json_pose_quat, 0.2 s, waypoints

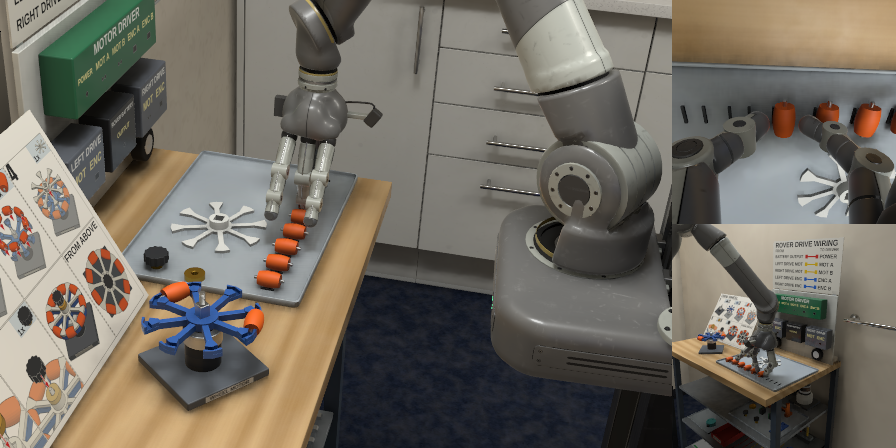R 459 -278 837, 0 9 -100, 6 99 9, 28, tips 0 -26 176, 30 125 157, 0 25 178, -30 124 157. Camera 221 1160 1640, 12 -85 -51, -99 -16 5
{"arm": {"position": [0.459, -0.278, 0.837], "rotation": [0.001, 0.031, 0.999, 0.043], "gripper": 0.028, "thumb": [0.000, -0.026, 0.176], "index": [0.030, 0.125, 0.157], "middle": [0.000, 0.025, 0.178], "ring": [-0.030, 0.124, 0.157]}}

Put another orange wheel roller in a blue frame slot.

{"arm": {"position": [0.459, -0.278, 0.832], "rotation": [0.002, 0.031, 0.999, 0.043], "index": [0.030, 0.124, 0.158]}}
